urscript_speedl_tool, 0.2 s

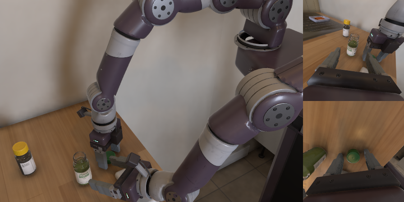R -134 660 607, 0 100 0, 41 0 91, 64. L -126 599 493, -84 28 47, 48 0 87, 78. Camera 674, 0 60 80, 100 1 0

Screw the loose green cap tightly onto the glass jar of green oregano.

speedl(in_tool([-0.002, -0.004, 0.000, 0.01, 0.03, 0.00]), a=5) # right
rq_move(190) # right
speedl(in_tool([0.000, 0.000, 0.000, 0.00, 0.00, 0.00]), a=5) # left
rq_move(43) # left
